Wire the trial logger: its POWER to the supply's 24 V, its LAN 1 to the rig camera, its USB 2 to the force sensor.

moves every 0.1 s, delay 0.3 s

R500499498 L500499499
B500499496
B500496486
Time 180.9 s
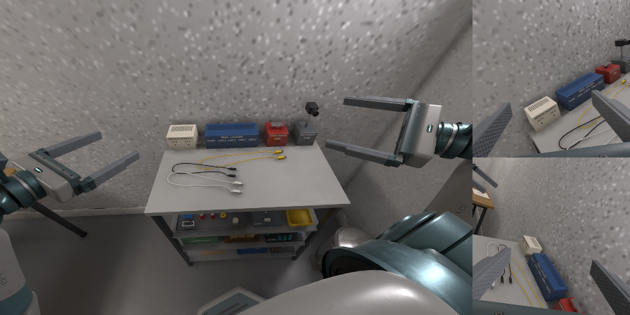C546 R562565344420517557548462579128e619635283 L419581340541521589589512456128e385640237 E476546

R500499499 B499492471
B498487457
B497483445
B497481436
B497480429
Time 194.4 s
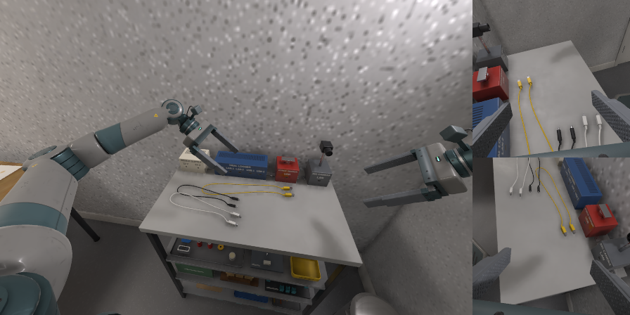C537 R595596343447576537548491587128e657580245 L495602379575562476470500405128e383575338 E520536

R500530499e499531502 L499530499e502531501
R500528499e499530502 L500527499e502530501
R500527499e499529502 L500527499e502529502
R500529499e499530502 L500528499e503530501
R499527499e499528502 L500527499e502528501
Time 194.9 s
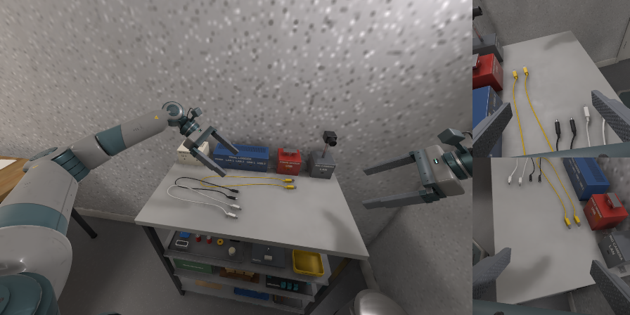C537 R595597343447576537548491587128e657580244 L495604379575562476470500405128e383576338 E520536

R499526499e499527502 L500525499e502527501
R499524498e499526502 L500524499e502526501
R500523498e499525502 L500523498e502525501
R500522499e499524502 L500522498e502524501
R500521499e499523503 L500521499e502523502
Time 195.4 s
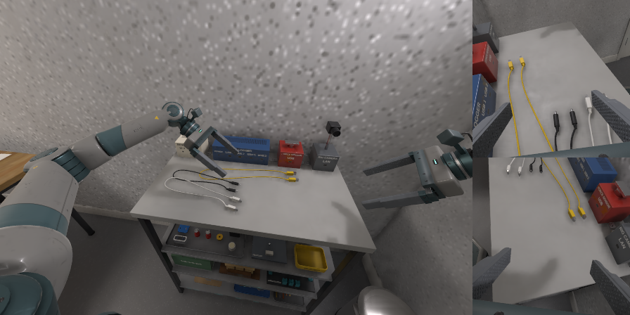C537 R595598343447576537548491587128e657581244 L495604379575562476470500405128e383576338 E520536

R500522499e499525503 L500522499e502525502
R500521499e499525504 L500521499e502526502
R500517499e499522504 L500517499e502523502
hold
hold
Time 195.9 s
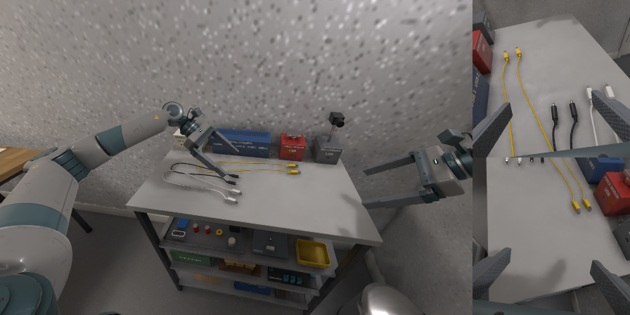C537 R595597343447576537548491587128e657580245 L495604379575562476470500405128e383576338 E520536

hold
hold
hold
L500502499500500500460
L500503499500500500460
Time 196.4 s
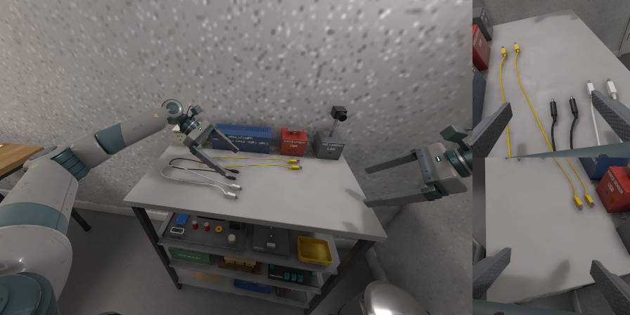C537 R595596343447576537548491587128e657580245 L495602379575562476470500405128e383575338 E520536

L501504499500500500460
L501504499500500500460
L501504499500500500460
L502505498500500500467
L504510498
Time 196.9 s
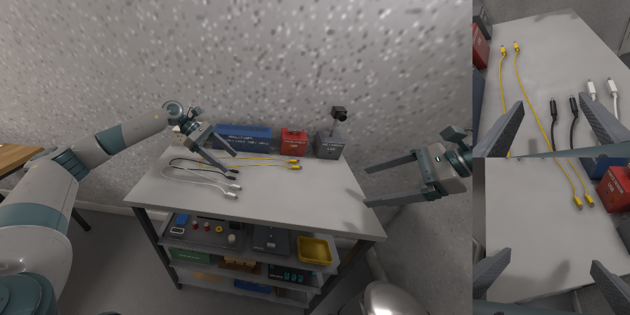C537 R595596343447576537548491587128e657580245 L496603379575562476470500405059e383576338 E520536

L506515497
L507519496
L507519496
L505514497
L503507498
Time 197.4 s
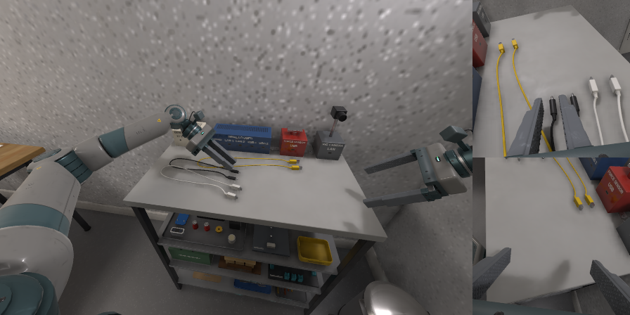C537 R595596343447576537548491587128e657580245 L497608379575562476470500405026e384578338 E520536

hold
hold
L500499499500500500474
hold
hold
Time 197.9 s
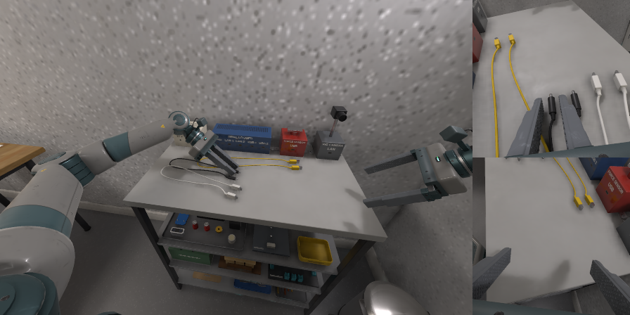C537 R595596343447576537548491587128e657580245 L499612378575562476470500405026e385580338 E520536

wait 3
L494480504500494500500
L488463508500487500500
L483458513500481500500
L482467513500478500500
L482480514500476499500
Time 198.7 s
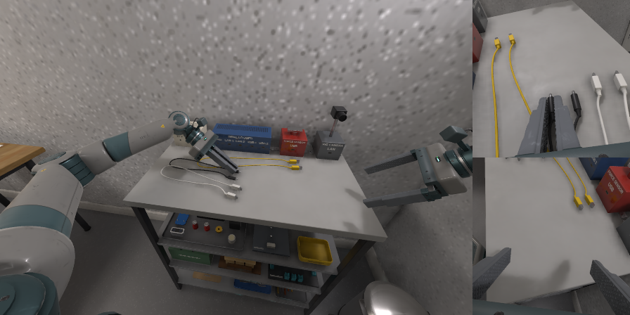C537 R595596343447576537548491587128e657580245 L498609379576562478473500404010e382577337 E520536

L482488515500476499500
L481493515500476499500
L480495515501476500500
L480497514501475500500
L480497513501475500500
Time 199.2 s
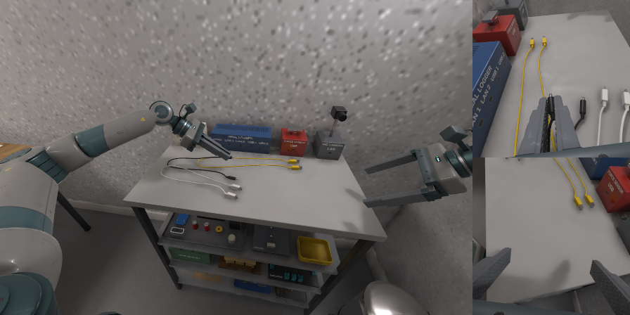C537 R595596343447576537548491587128e657580245 L491599385579562503504499400010e371571329 E520536

L480497513500476500500
L480498513500476500500
L480498514500476500500
L479498514500475500500
L479498514500475500500
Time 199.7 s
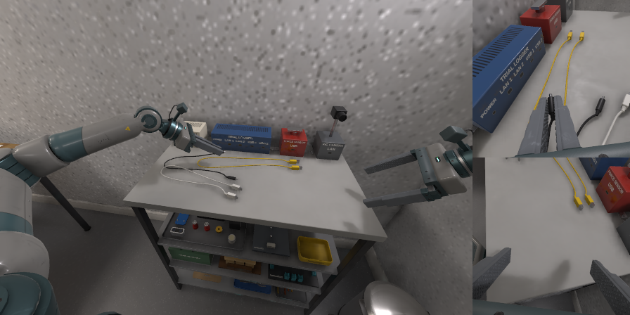C537 R595596343447576537548491587128e657580245 L483598391573562530538500408010e364567322 E520536

L478498513500475500500e497497497
L478499512500476500500e500497500
L478498512500476500500
L477498513501475500500
L477499513501475500500
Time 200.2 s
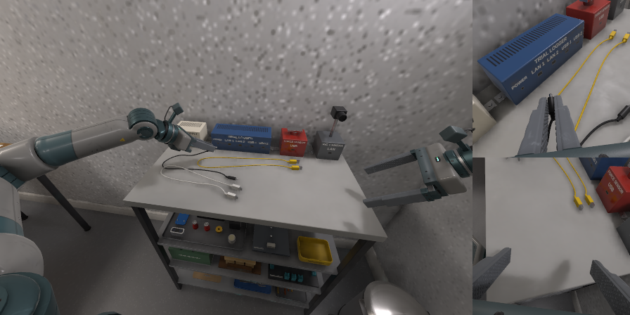C537 R595596343447576537548491587128e658580245 L474598397558562553568500426011e361566319 E520536

L476500514501475500500
L474502515500475500500
L471505518500476500500
L468509521500477500500
L467515525500480500500
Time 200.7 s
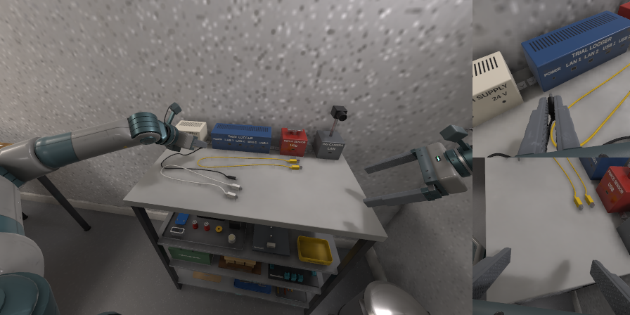C537 R595595343447576537548491587128e657580245 L464597403536562570589500454011e363567322 E520536

L468519526500483500500
L477516519
hold
hold
L499499500
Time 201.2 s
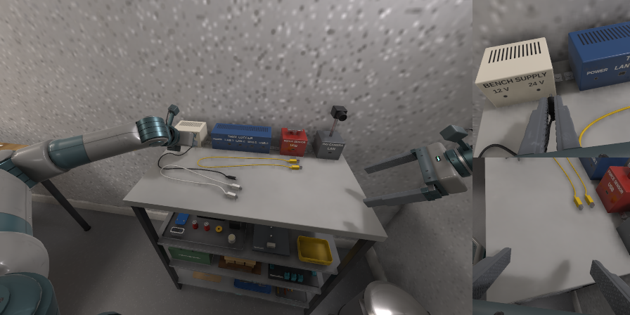C537 R595595343447576537548491587128e657580245 L452603413515562577598499481011e365570324 E520536

hold
hold
L500498500500499501500
L500498501499499501500
L501498503498499501500
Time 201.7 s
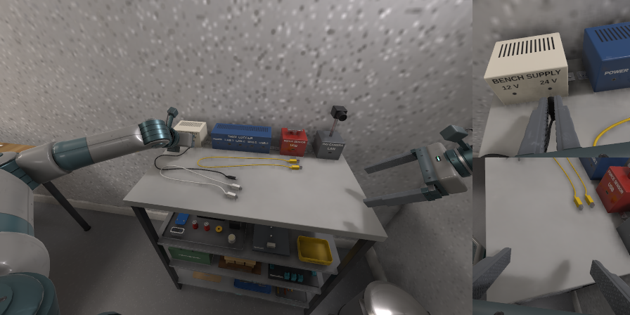C537 R595595343447576537548491587128e657580245 L450604414513562578599500484011e365570324 E520536

L501498504497499500500
L501498504
L500498505
L501498505
L501498506e505498505
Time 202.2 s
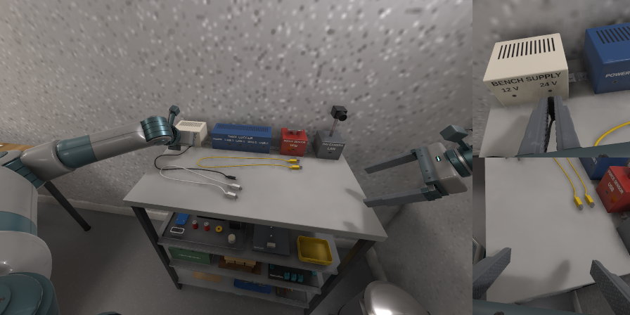C537 R595595343447576537548491587128e657580245 L450604416511564576599500485011e367570325 E520536

L501498505
L501499507
L501499508
L501499509
L501499510501500500500
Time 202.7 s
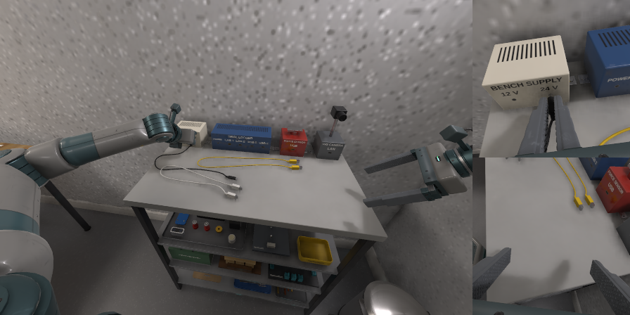C537 R595596343447576537548491587128e657580245 L450604418512565575599500485011e368570327 E520536

L501499511
L501499511
hold
hold
hold
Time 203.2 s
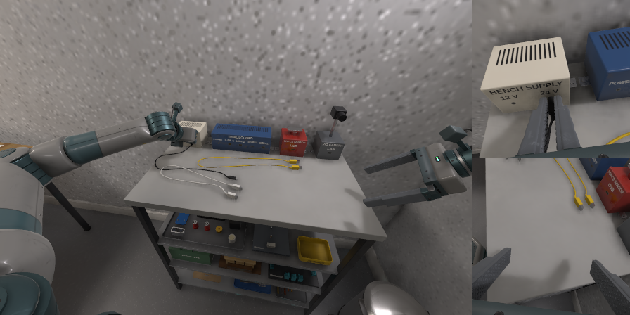C537 R595596343447576537548491587128e657580246 L451604420511566575599500485011e370570329 E520536

L499498502
L499498498
L499498497
hold
hold
hold
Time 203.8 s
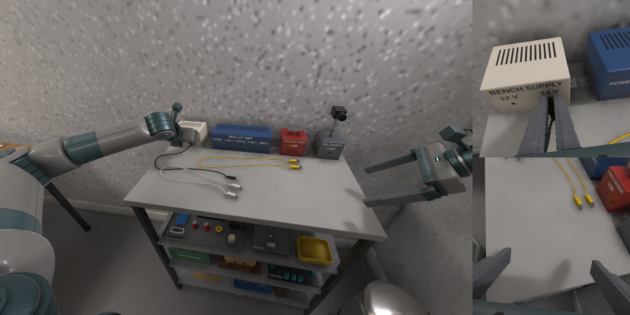C537 R595596343447576537548491587128e657580245 L451604419511565575599500485011e369570327 E520536

hold
L500498499500500500517
L500499500
hold
hold
hold
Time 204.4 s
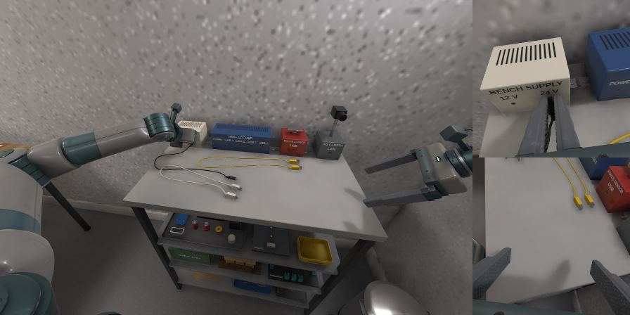C537 R595596343447576537548491587128e657580245 L451604419511565576599500485027e369570327 E520536

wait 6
L501498499
hold
hold
hold
L500499499
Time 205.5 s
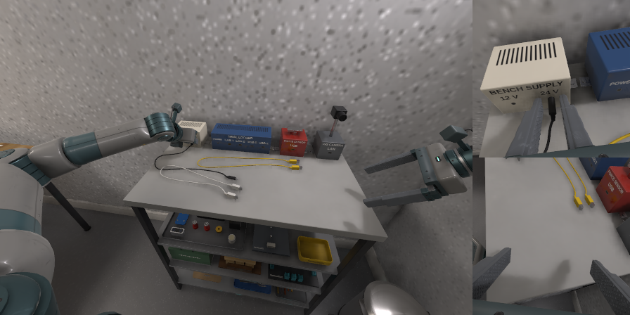C537 R595596343447576537548491587128e657580245 L451604419511565575599500485028e369570327 E520536

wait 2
L499487492
L499476484500501501500
L505470476501507500500
L512474473500514500500
L519484474500520500500
L522491477500523500500
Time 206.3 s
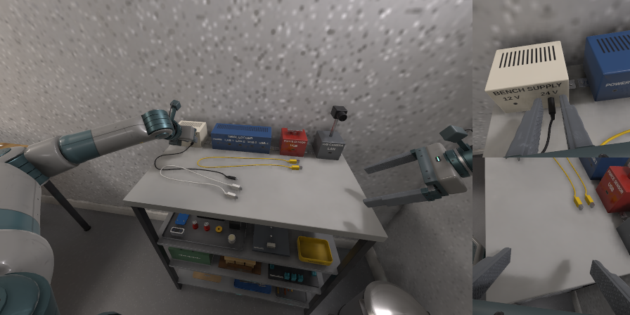C537 R595596343447576537548491587128e657580245 L451599416513564575599500483028e368568326 E520536

L524497478500525499500
L524498479500526499500
L524499478500526499500
L524498478500526499500
L524498477500525499500e496495495
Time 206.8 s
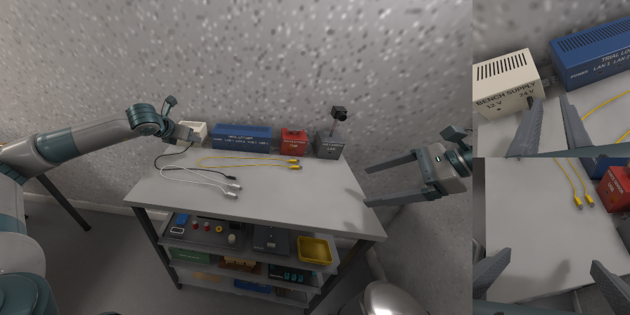C537 R595596343447576537548491587128e657580245 L460595406535564568589500454028e362565320 E520536

L524498477501525499500
L523498477501525499500
L523499477500526499500
L522499477500526499500
L523498476500526499500
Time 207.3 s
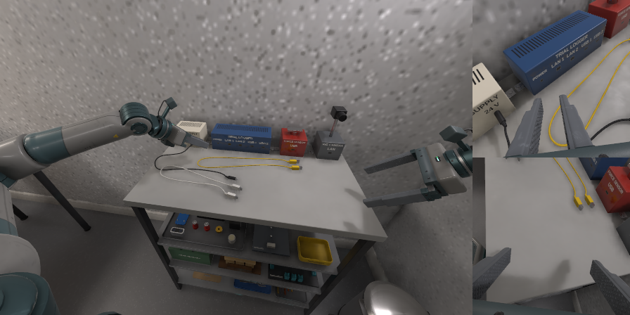C537 R595596343447576537548491587128e657580245 L470595397557564551567500425028e360564317 E520536

L522499476500525499500
L522499475500525499500
L521501475500526499500
L521502475501526499500
L520504476501526499500
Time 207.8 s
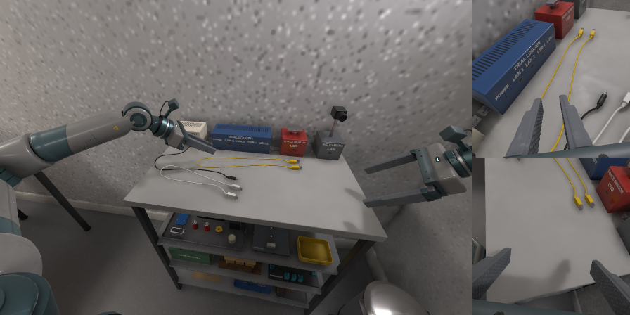C537 R595596343447576537548491587128e657580245 L479595388572563527536499407028e362566320 E520536

L520507476500525499500
L519510475500525500500
L519513475500525500500e523512521
L518516476501526500500e524512521
L516517477500524499500
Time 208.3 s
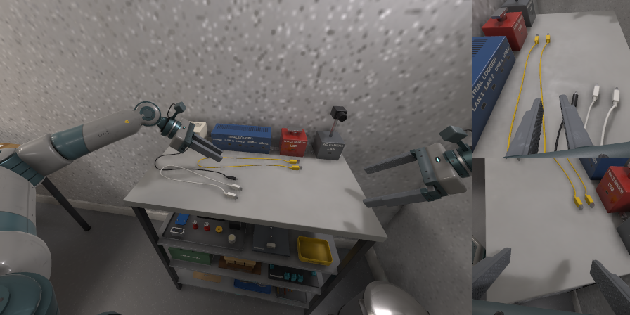C537 R595596343447576537548491587128e657580245 L487597378578562500500499400028e368570327 E520536

L511512483500518499500
L506506490
hold
hold
hold
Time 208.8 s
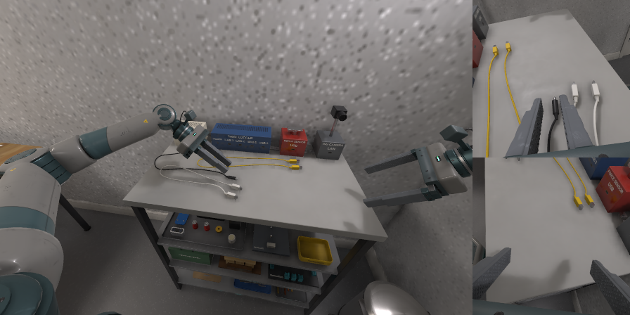C537 R595596343447576537548491587128e657580245 L493603371575562477471500404028e376574333 E520536

hold
L503508498
L506516497
L508522495
L508522496
L506515497
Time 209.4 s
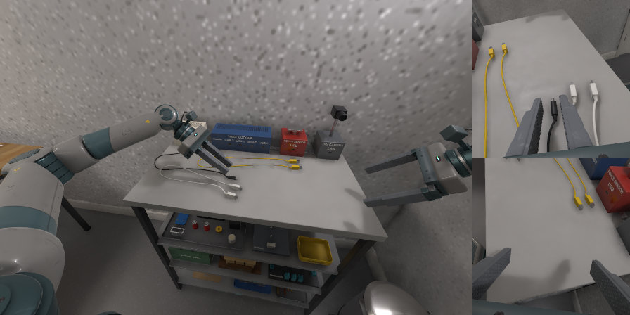C537 R595595343447576537548491587128e657580245 L493604370575562477470500404028e377575333 E520536

hold
L501502498
hold
hold
L500499499500500501472
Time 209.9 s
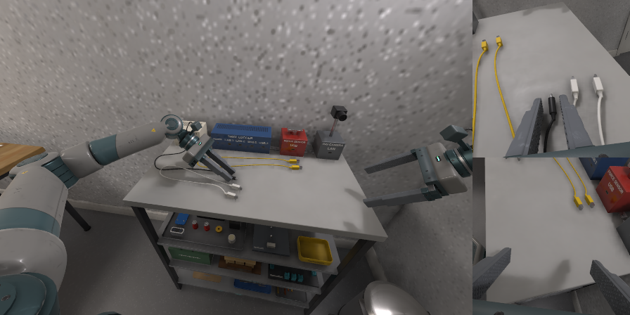C537 R595596343447576537548491587128e657580245 L496611369575562477470500405028e378578334 E520536

hold
hold
hold
hold
hold
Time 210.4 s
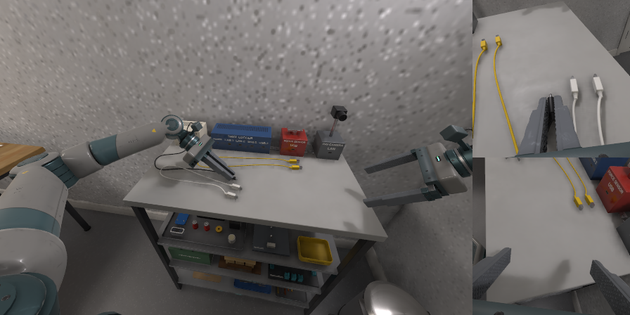C537 R595595343447576537548491587128e657580245 L496611369575562477470500404011e378577334 E520536

L499481505501494500500
L497465510501487500500
L496460515501481500500
L495469516500478500500
L495481517500477499500
L495488517500476499500
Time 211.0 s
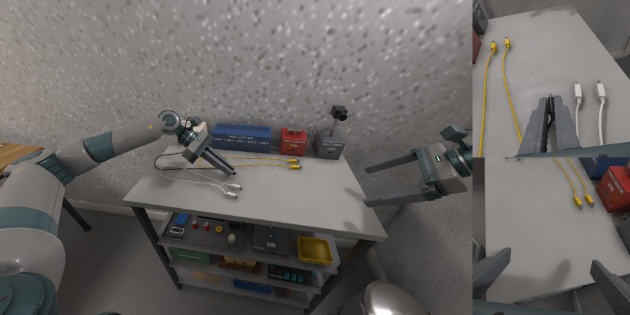C537 R595596343447576537548491587128e657580245 L495603372576563486481500402011e375574332 E520536

L494492517500476499500
L494493516500476500500
L494495516500476500500
L494496516501476500500
L493497516501476500500e496493497
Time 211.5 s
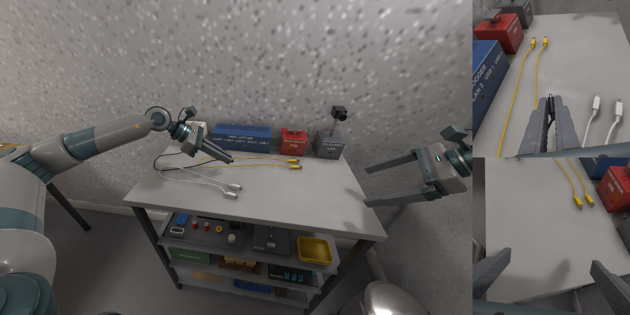C537 R595595343447576537548491587128e657580245 L493598379577563511515500401011e369569328 E520536

L493497516501476500500e498494499
L493497516500476499500
L492498515500476500500
L492499515500476500500
L491498516500476500500
